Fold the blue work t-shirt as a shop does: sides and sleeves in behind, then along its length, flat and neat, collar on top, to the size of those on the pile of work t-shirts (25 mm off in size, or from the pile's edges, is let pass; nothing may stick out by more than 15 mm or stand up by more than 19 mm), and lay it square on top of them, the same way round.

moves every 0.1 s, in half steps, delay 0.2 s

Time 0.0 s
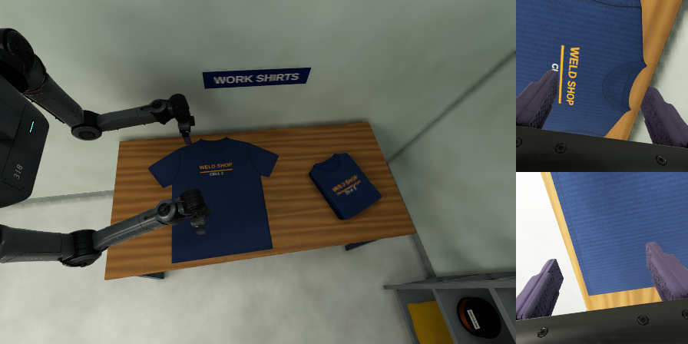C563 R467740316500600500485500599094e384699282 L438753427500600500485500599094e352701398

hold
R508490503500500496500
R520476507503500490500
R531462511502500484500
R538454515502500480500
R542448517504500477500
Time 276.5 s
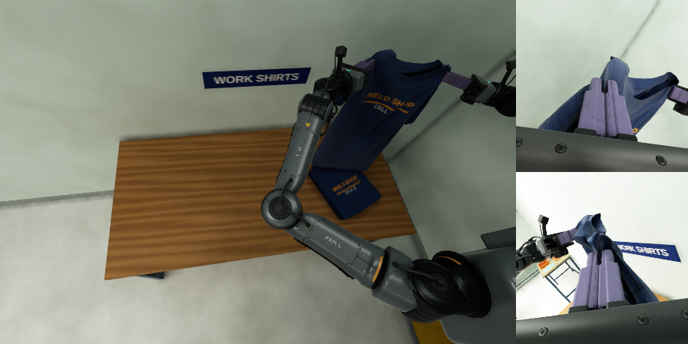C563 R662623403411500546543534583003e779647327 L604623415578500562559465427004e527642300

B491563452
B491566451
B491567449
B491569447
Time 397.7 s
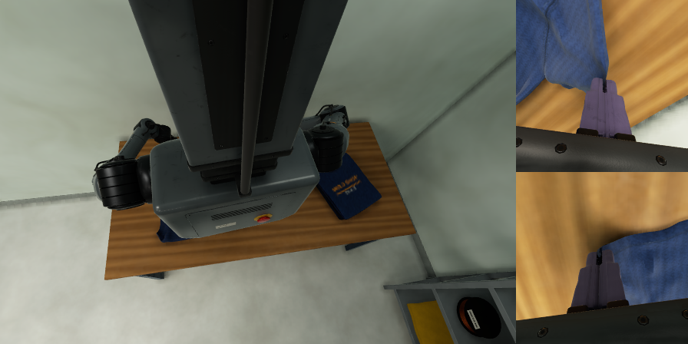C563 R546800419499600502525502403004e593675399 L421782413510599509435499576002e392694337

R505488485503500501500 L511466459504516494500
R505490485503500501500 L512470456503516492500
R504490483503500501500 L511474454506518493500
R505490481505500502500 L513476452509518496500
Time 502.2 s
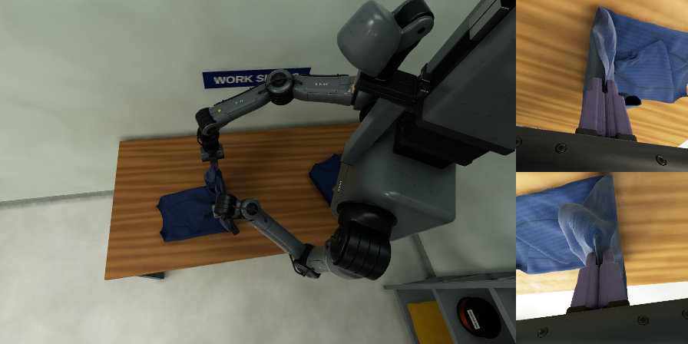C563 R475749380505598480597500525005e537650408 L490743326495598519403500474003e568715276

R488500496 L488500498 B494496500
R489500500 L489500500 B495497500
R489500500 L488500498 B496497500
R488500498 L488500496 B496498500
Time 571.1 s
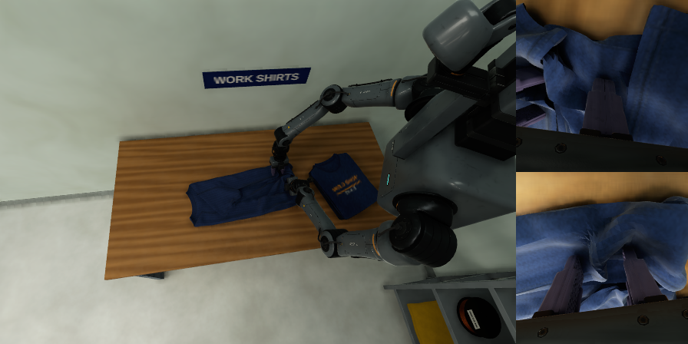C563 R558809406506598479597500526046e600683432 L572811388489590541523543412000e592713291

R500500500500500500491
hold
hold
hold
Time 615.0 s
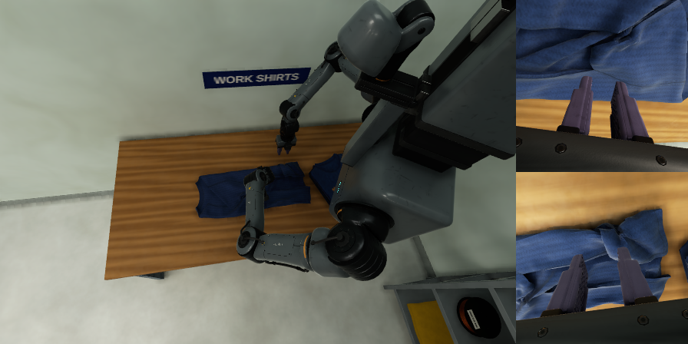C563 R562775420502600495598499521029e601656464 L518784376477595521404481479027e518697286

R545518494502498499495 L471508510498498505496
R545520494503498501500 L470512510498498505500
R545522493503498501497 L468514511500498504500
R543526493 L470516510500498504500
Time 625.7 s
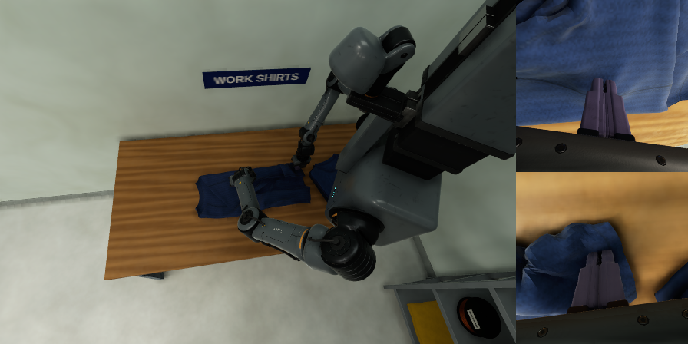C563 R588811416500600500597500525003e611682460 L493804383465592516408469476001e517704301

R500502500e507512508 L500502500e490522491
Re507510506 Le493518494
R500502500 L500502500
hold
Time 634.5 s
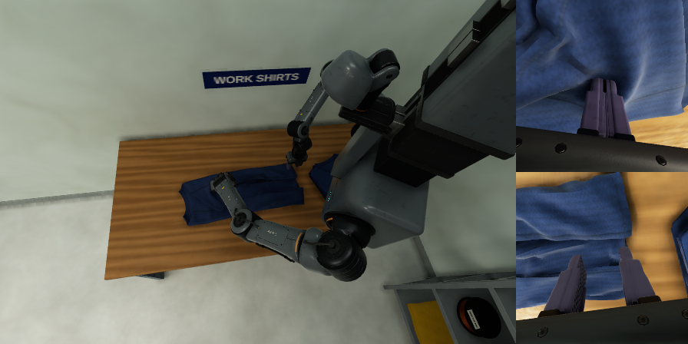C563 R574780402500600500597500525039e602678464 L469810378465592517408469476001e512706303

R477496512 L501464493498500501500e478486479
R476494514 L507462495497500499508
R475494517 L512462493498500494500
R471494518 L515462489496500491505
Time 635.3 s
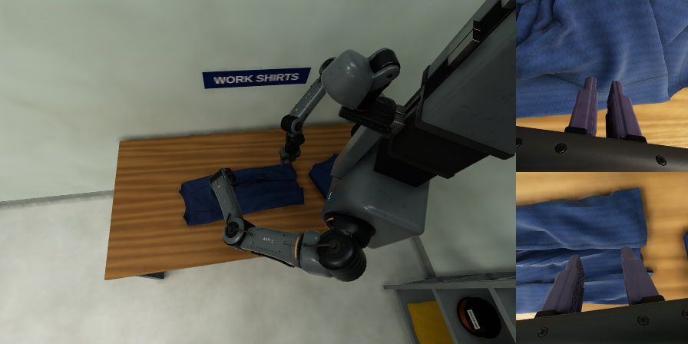C563 R563779408500600500597500525047e599675464 L473795375471595513406474476021e505702293

R467494520 L534466482495500489500
R467494520500500500504 L537468480495500489507
R469494519e485488500 L538472478495498489500e495498489
R471494518 L538478478495498489506
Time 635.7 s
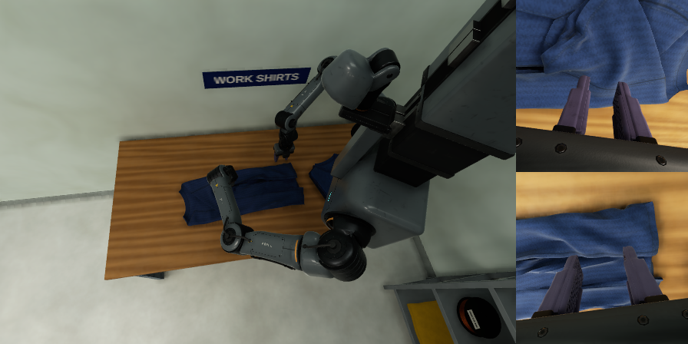C563 R556777413500600500597500526051e597674464 L480787370478597510405481476034e504703290

R473494518 L537482479495498489500
R474494515500500500503 L537486480496498491505
R477496514 L534490482497500493500e495496493
R483496511 L528494484498500494500e489488494
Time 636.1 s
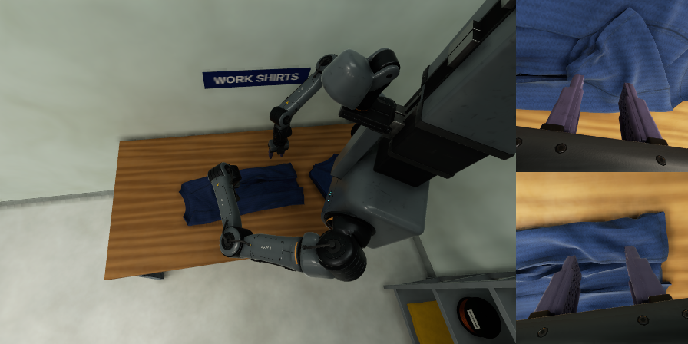C563 R549776417500600500597500526054e594672464 L488782366486599508404488475046e504703287

R490498506 L515496489498500496500e490490497
hold
hold
hold
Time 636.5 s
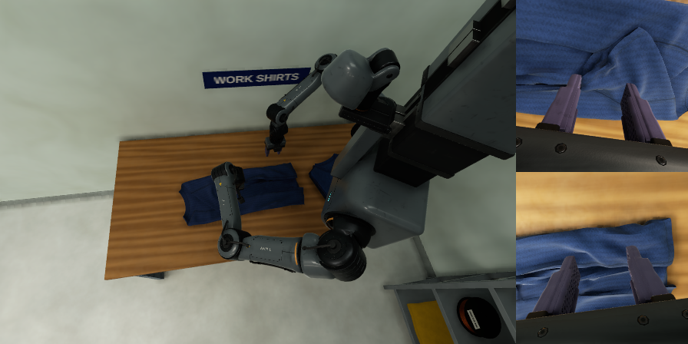C563 R546775419500600500597500526054e593671463 L493780363489599506404491475046e502701286

B499499500
B491495502
L503500501 B478488506
B467481509
B462477510
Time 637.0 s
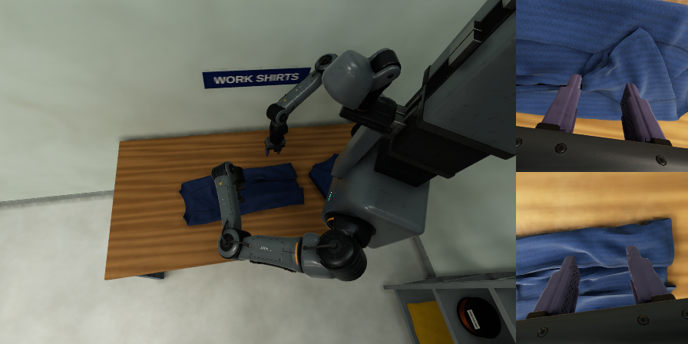C563 R548775419500600500597500526054e597671464 L495780363489599506404491475046e507701286

B465479509
B475486507
hold
hold
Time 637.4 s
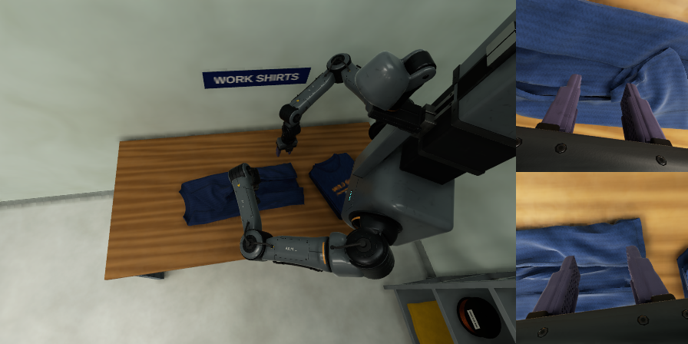C563 R565775420500600500596499529054e610671466 L514781362489599506404491472046e526701286

L491498499
hold
hold
hold
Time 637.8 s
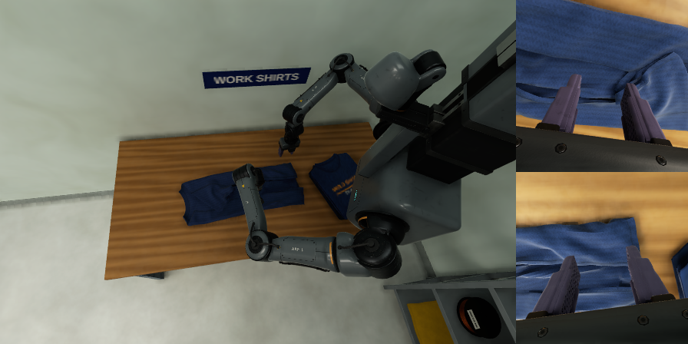C563 R564775419500600500596500529054e610671466 L513780362489599506404491472046e525701285

hold
hold
L503500501
R502504499 L515500500e496494502
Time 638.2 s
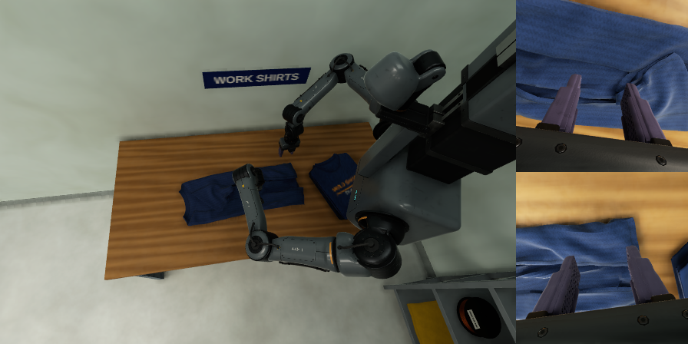C563 R564775419500600500596500529054e610671466 L514781362489599506404491472046e525701285

R503510497500500500503 L530500499499500498500e492488501
R505514496 L538500497e491486504
R505514496 L544500497498500496500e492488507
R506516498500502500500 L549502499498502496500e493488509
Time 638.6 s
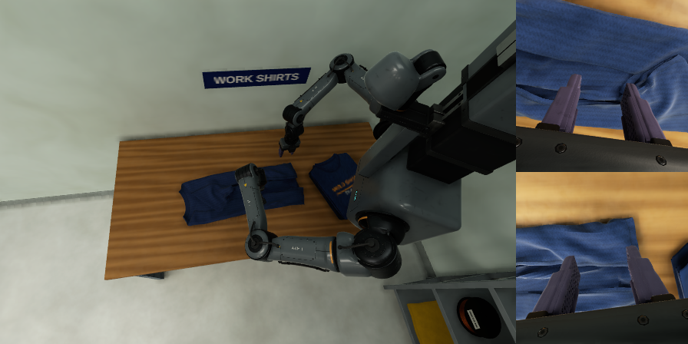C563 R565777419500600500596500529054e610672465 L518781362489599506404491472046e524699286

R506518498500502500495 L552502500498502496500e493488514
R505518496 L556504501498500496500e492484518
R507520495 L558504500498500496504e493478525
R507520495500500500505 L559504502497502497500e492476529
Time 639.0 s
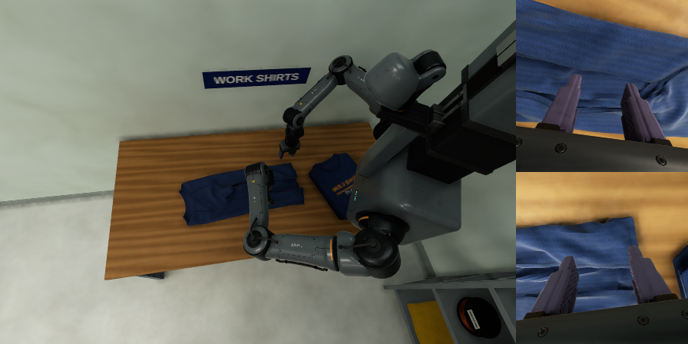C563 R566780418500600500596500528057e609674465 L529781361492600505404493473046e523697289

R507520495 L562506503498502494500e495476535
R507520495500502500500 L562508503498500494500e495476536
R507522495 L562508503498500496500e500476541
R507524495 L562508505498502496497e506484541
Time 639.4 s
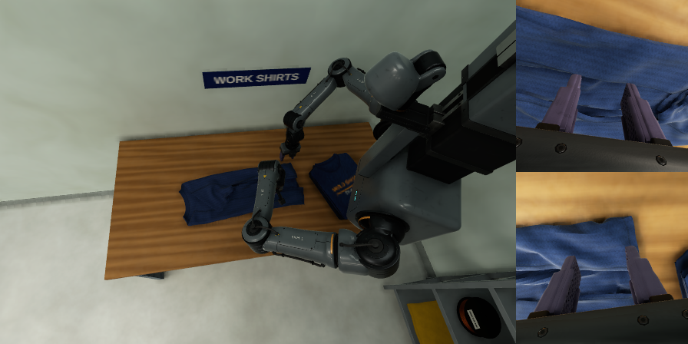C563 R568785417500600500596500528052e609677464 L543782362495600503404496473050e521691296

R507522495 L562510505498502494500e511492539
R508522494500502500503 L561512505496500495500e516504534
R508522494 L559512506498500494500e521514530
R507522495 L557512507498502496500
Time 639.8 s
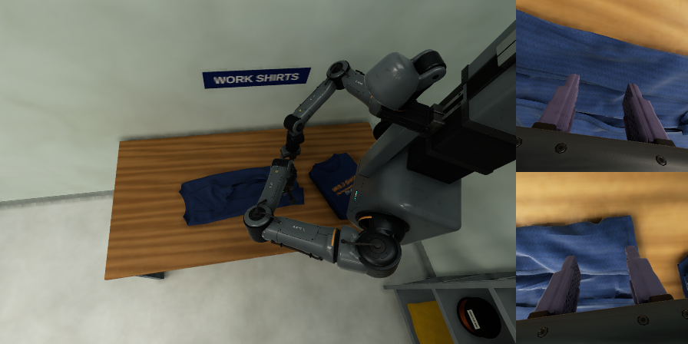C563 R569790416501600500596500527052e609679463 L556785363498600501403498474050e523690304

R506522493501500502496 L555514508
R507520495 L551520509499500498500
R505518496500502500500 L549528510
R505518496 L543532510
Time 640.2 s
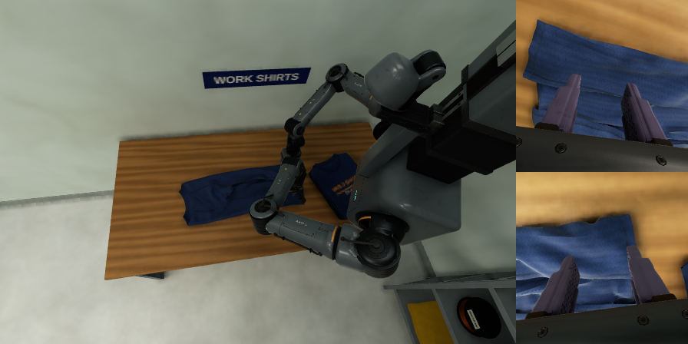C563 R571795414500600500596500527055e609682462 L569788365500600500403500475047e529694310

R507518495 L541534509
R506516498 L537536511
R503514497 L532534510
R505514496 L528530510
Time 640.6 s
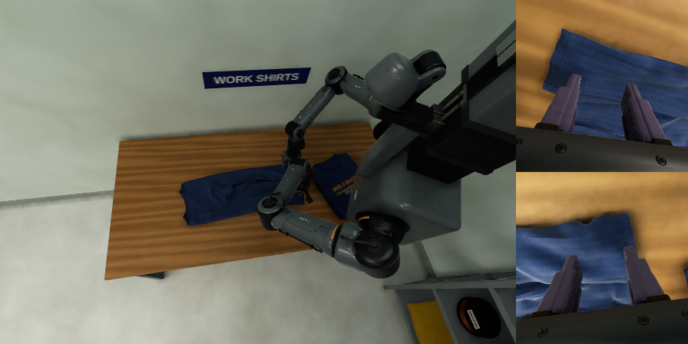C563 R572799414500600500597500526049e609684461 L578795367500600500403500475047e536700314

R505512496 L525526507
L515516505
hold
hold
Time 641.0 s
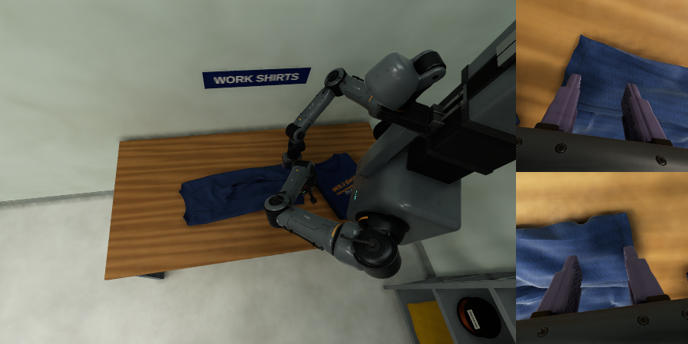C563 R573801413500600500597500526049e609686460 L584801369500600500403500475047e541703316

hold
hold
hold
hold
hold
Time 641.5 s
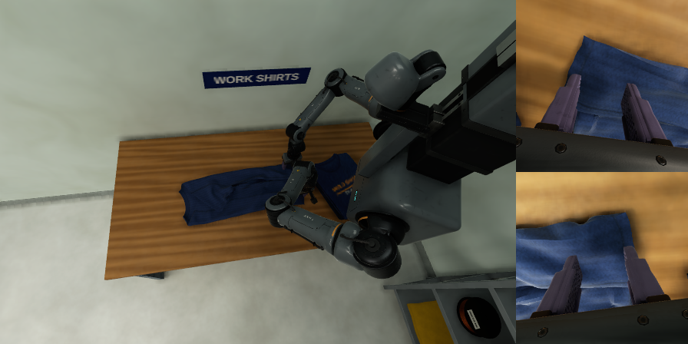C563 R573801413500600500597500526049e609686460 L584801369500600500403500475047e541703316

L499500498
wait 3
R495506498500502500503 L496504500500500500503
R492510497498502501496 L492510497
R490514496 L489514494
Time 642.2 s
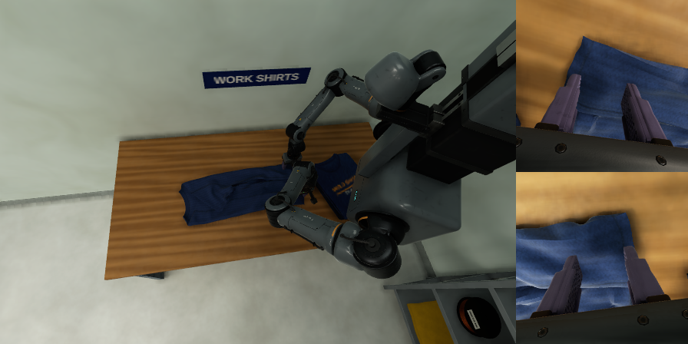C563 R572802413500600500597500525049e609686460 L584802369500600500403500475047e541703316

R490516496 L490516496500500500497
R490518497500500500506 L492518497
R495520498500500500490 L495520498e503500503
R497522499 L497522499501500502507
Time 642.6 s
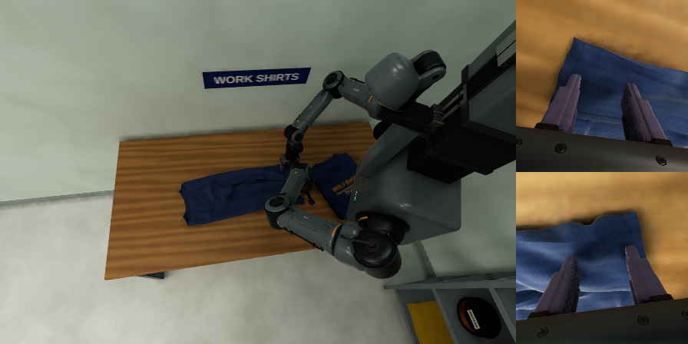C563 R570805412500600499597500525045e607688458 L581805368500600500403500475047e541704315

R497520499 L497520499
R499518498500500500490 L499518498
R500514500500500500503 L498514501
R501508502 L500508500
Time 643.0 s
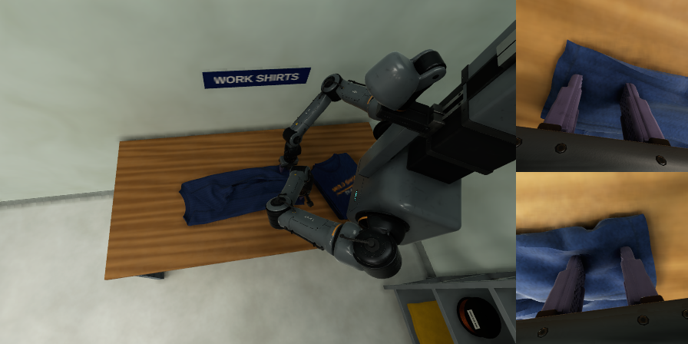C563 R569810412500600499597500525035e606691456 L581810367499600500403499475044e542705315

hold
R500502500
hold
hold
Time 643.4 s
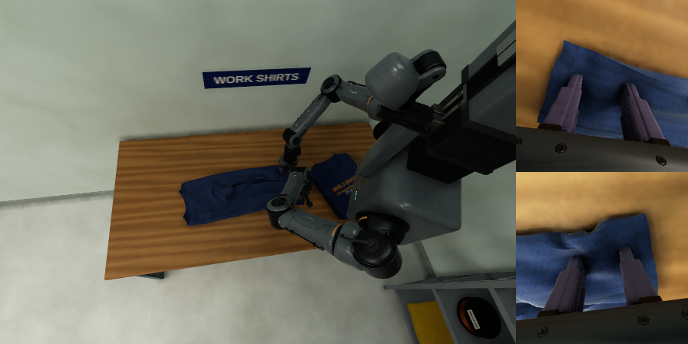C563 R569811412500600500597500525045e606691456 L581811368499600500403499475044e542705315

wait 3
R500504500 L500504500
hold
R500504500 L502502499
R500506500 L502504499
hold
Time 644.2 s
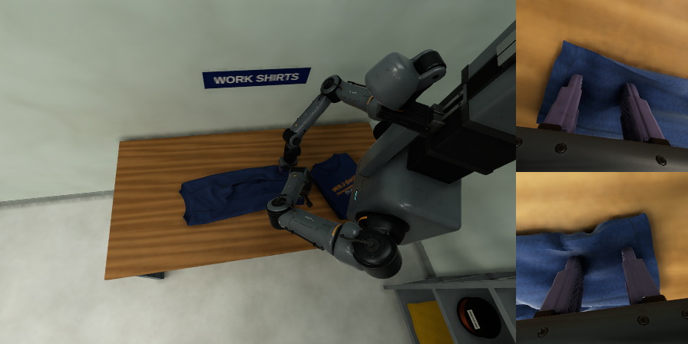C563 R569811412500600500597500525044e606691455 L581811368499600500403499475044e542705315

hold
L500504500
hold
R500506500 L502504499
L502506499
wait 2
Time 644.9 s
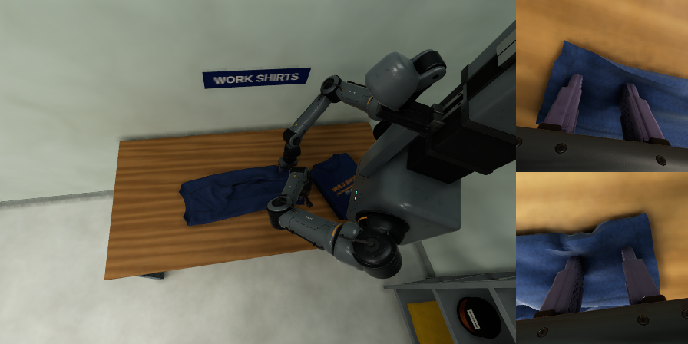C563 R569811412500600500597500525044e606691455 L581812368499600500403499475044e543705315

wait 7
R502506499500500500495 L502504499499500498495
hold
hold
L502506499
hold
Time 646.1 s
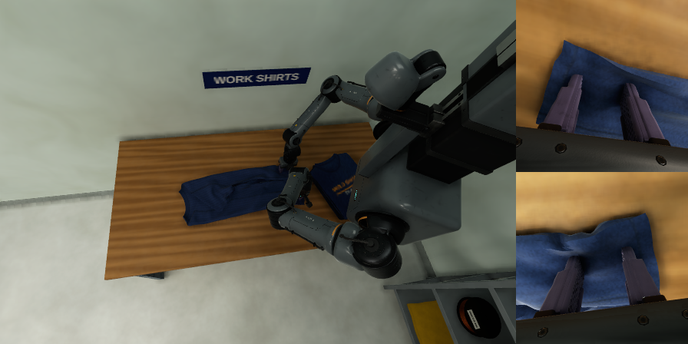C563 R569811412500600500597500525044e606692455 L581812368500600500403500475039e543705315

R502506499 L499504498
R502506499500500500495 L499504498500500500495
R500508500
R499506498500500500495 L499504498498500501495
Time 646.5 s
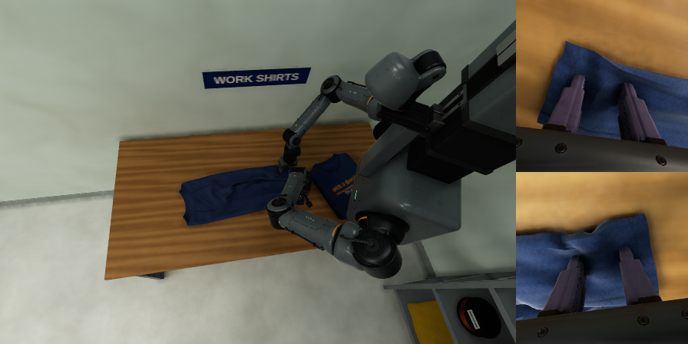C563 R569811412500600500597500525035e606692455 L581812368500600500403500475035e543705315

L497506497
R499506498500502500495 L497506497500500500495
R497506497 L494504496
R497506497500500500496 L494506496500500500496
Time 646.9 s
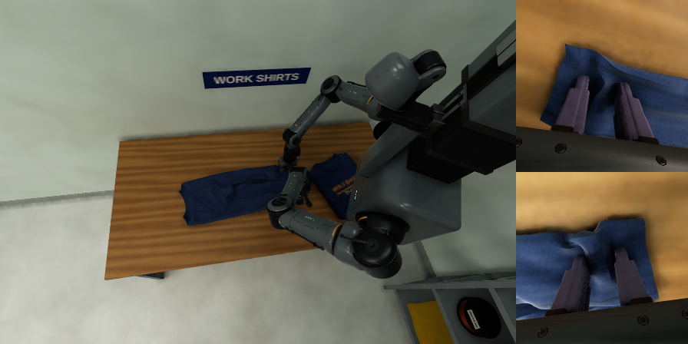C563 R569811412499600500597501525026e606692455 L580812368500600500403500475026e542705315

R495506498 L494506496
R497506497499500498495 L494506496498500501495
R495506498 L491506495
R497506497500500500495 L491506495500500500495
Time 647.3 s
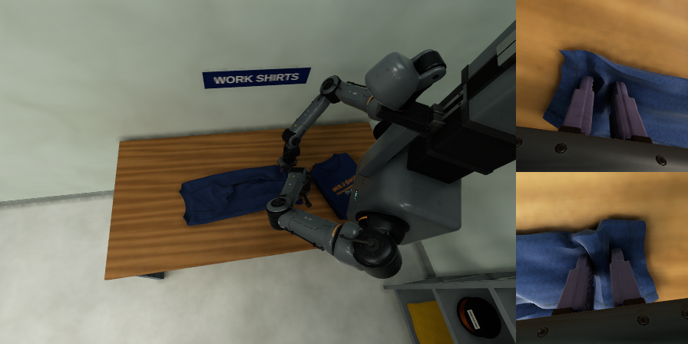C563 R568811412500600500597500525018e605692455 L580812368500600500403500475018e542705315

R495506498
R497506497500500500496 L493506494498498501495
R495506498 L491506495
R497506497500500500496 L491506495498500501497
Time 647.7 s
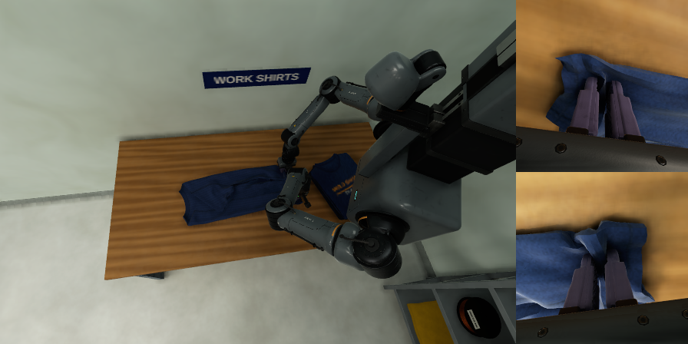C563 R567811412500600500597500525011e604692454 L579812367500600501403501475009e541705314

R494506496 L491506493
R495506498 L491508493
R494506496 L491508493
R494506496 L489506494
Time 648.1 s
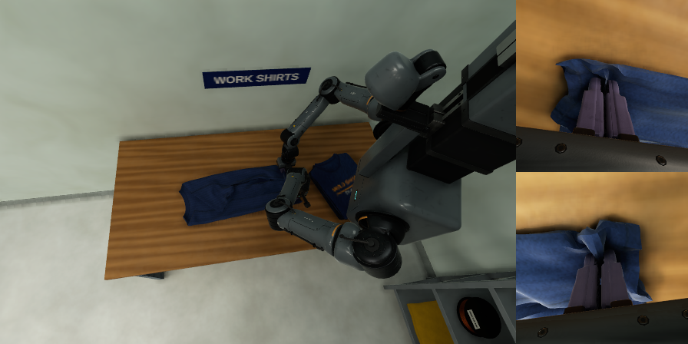C563 R566811411500600500597500525008e604692454 L579812367501600501403501475006e541705314

R492506497 L489508494
R492506497 L489508494
L491506493
R494504496
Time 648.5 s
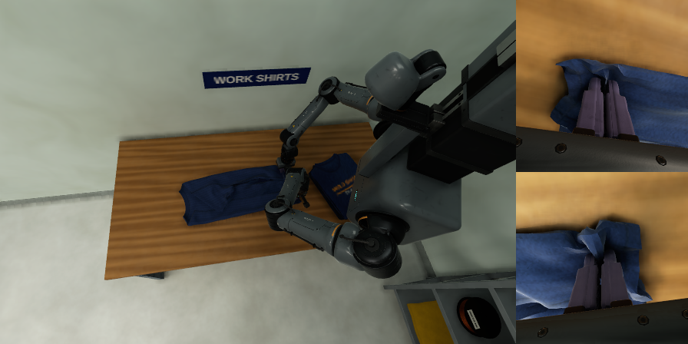C563 R566811411500600500597500525008e603692453 L578812367501600501403501475006e541705313

hold
R497506497
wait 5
L493506494
R495498498 L491500493
R492490497 L488492492
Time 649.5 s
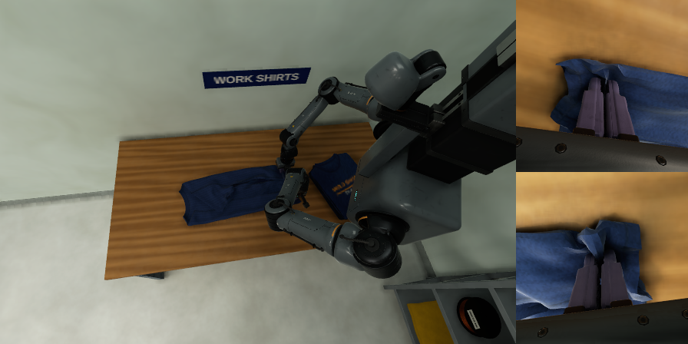C563 R565811411500600500597500525008e603692453 L577812367501600501403501475006e540705313

R490484496 L487484495499498503490
R490478497 L488480498
R488476498 L488476498
R488474496 L486474497
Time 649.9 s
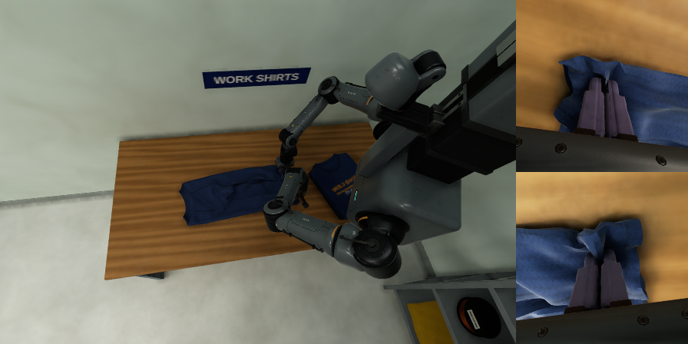C563 R564809410500600500597500525007e602691454 L575809366500600500403500474005e538703312

R485472495 L483472496
R484472498 L483472496
R483472496 L483472496
R483472496 L481472495
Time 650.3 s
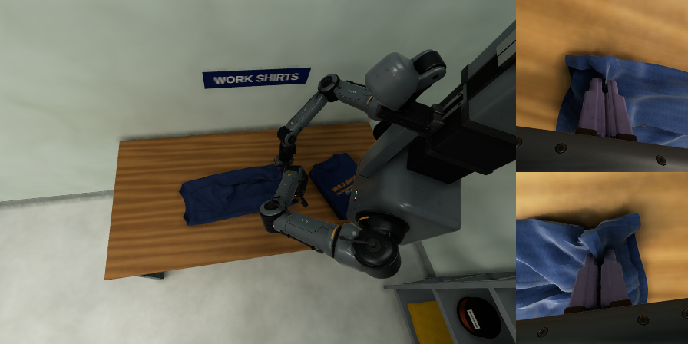C563 R561803410500600500597500525007e601688455 L572803365499600500403499474004e534700310

R482472494500498500500 L481470495
R482472494 L481472495
R481474495 L483474496498500501500e484480498
R481476495 L483476496e485480500
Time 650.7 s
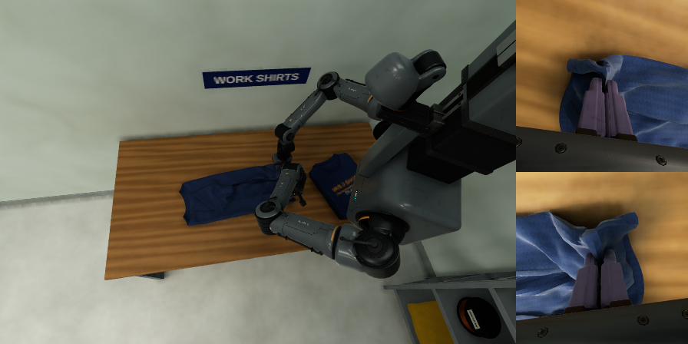C563 R557796409500600500597500525007e599686455 L568796364499600500403499474004e530697308

R483478496 L483476496
R483478496 L482480494
R486482497 L486482497
R488486496 L488486498
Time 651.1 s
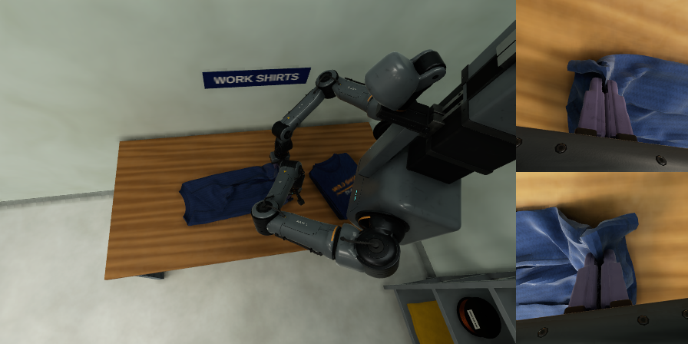C563 R553791408500600500597500525007e597684455 L564791363499600499403499474004e527693307

L495492498
hold
hold
R500500500
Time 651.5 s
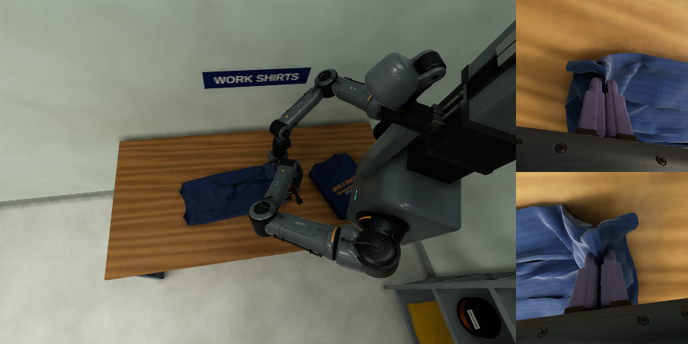C563 R551788407500600500597500525007e596683454 L562788363499600499403499474004e526692306

hold
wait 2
R493492499501500497500 L493492499501500497500
R488482496 L487482499
R481474495501500497500 L480474498501500497500
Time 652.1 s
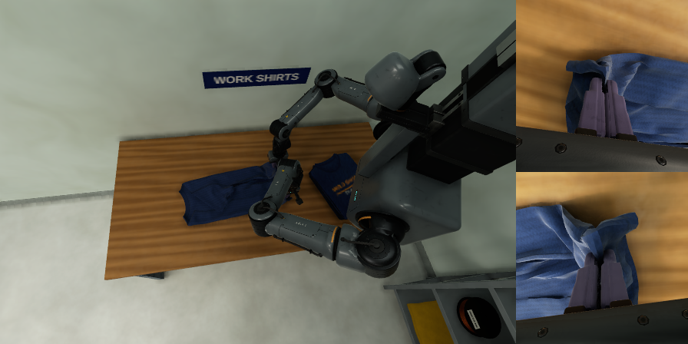C563 R551788407500600500597500525007e595683454 L562788363499600499403499474004e525692305

R481472497502500495500 L484472498502500495500
R477470496502500495500 L481470495501500493500e477468486
R474466495502500495500 L476468495501500493500e472454490
R474464495501500493500e468476485 L472466496501500493500e474460485
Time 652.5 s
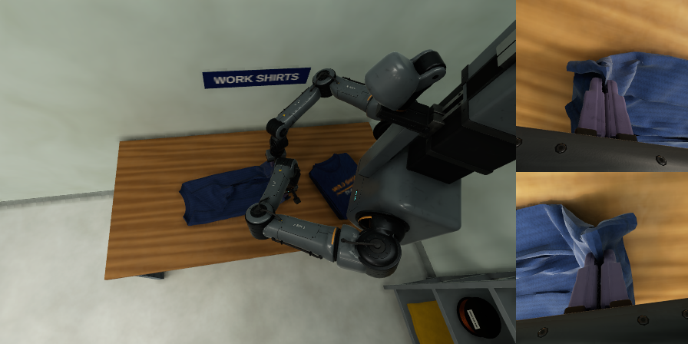C563 R547782406503600501597497526007e590680452 L559783362503600501403503474004e521687302

R474464494501500493500e460466482 L474464494501500493500e479470476
R474466494501500493500e457460479 L474464494501500493500
R474466494501500493500e459458478 L474466495503500492500
R474466494503500492500e460458475 L474468494501500493500
